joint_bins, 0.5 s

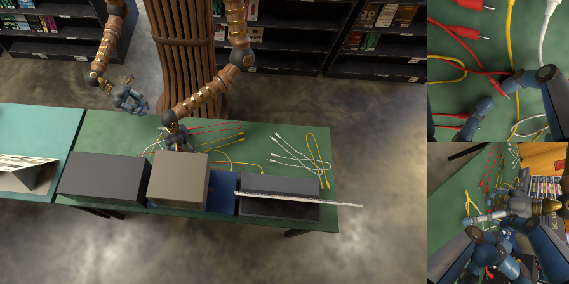R joints -23 -22 29 105 77 -74 -30, 462 -107 952, 31 86 -40, 87 -8 49, 0, tips 0 17 152, 17 1 179, 0 -24 111, -17 0 179. L joints 39 33 -94 81 33 -81 -161, 573 68 803, 0 1 -100, 86 -51 0, 25, tips 0 22 163, 146 0 157, 0 -23 163, -146 0 157. Torso joints 588. Base. Camera 1104 346 2061, -41 -7 -91, -11 99 -3

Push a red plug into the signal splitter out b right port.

128 128 128 127 128 128 128 0 128 128 130 128 128 128 128 128 128 128 128 128 125 133 122 125 133 134 130 34 128 128 128 128 128 128 128 128 128 128 128 128 129 128 128 128
